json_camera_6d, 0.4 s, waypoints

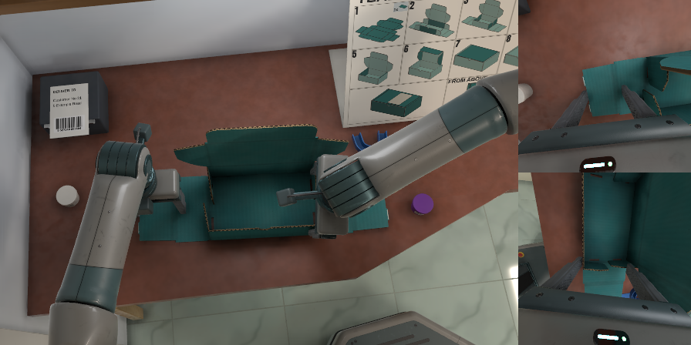R 110 56 1047, -8 13 99, 4 -99 14, 106. L -199 72 1095, 4 32 95, 100 -7 -2, 81. Base. Camera 1072, 0 -33 -94
{"right": {"position": [0.110, 0.056, 1.047], "rotation": [-0.996, -0.051, -0.070, 0.041, -0.990, 0.135], "gripper": 0.106}, "left": {"position": [-0.199, 0.072, 1.095], "rotation": [-0.058, -0.945, 0.323, 0.998, -0.067, -0.016], "gripper": 0.081}, "base": [0.000, 0.000, 0.000]}

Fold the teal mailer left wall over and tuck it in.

{"right": {"position": [0.111, 0.058, 1.057], "rotation": [-0.997, -0.055, -0.062, 0.044, -0.985, 0.169], "gripper": 0.105}, "left": {"position": [-0.195, 0.069, 1.077], "rotation": [-0.054, -0.983, 0.176, 0.958, -0.101, -0.267], "gripper": 0.080}, "base": [0.000, 0.000, 0.000]}
